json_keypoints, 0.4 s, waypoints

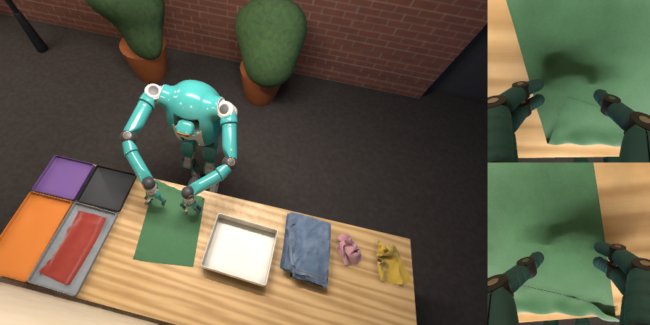R 581 -72 849, 10 0 -99, -5 -100 0, 66, tips 0 -42 145, 12 41 146, -12 40 146. L 579 156 848, 11 0 -99, -6 -100 -1, 65, tips 0 42 145, 12 -40 147, -12 -40 147. Base. Camera 1055 523 2483, -48 -7 -87, -24 97 5
{"right": {"points": [568.6, -71.9, 968.8, 583.2, -29.2, 849.7, 579.0, -114.7, 849.3], "thumb": [0.0, -42.0, 145.3], "index": [11.5, 40.9, 146.5], "middle": [-11.5, 40.5, 146.4]}, "left": {"points": [566.4, 156.2, 966.9, 576.3, 113.7, 847.3, 581.7, 199.0, 848.0], "thumb": [0.0, 42.1, 145.3], "index": [11.5, -40.4, 146.7], "middle": [-11.5, -40.4, 146.6]}, "base": [0.0, 0.0, 0.000]}

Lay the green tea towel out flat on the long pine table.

{"right": {"points": [583.1, -70.3, 947.5, 589.2, -27.2, 827.8, 590.0, -113.0, 827.7], "thumb": [0.0, -42.3, 145.3], "index": [11.5, 41.2, 146.5], "middle": [-11.5, 40.8, 146.5]}, "left": {"points": [578.4, 155.4, 947.2, 585.1, 112.8, 827.3, 584.8, 198.6, 827.5], "thumb": [0.0, 41.7, 145.2], "index": [11.5, -40.8, 146.8], "middle": [-11.5, -40.3, 146.6]}, "base": [-0.1, 0.0, 0.000]}
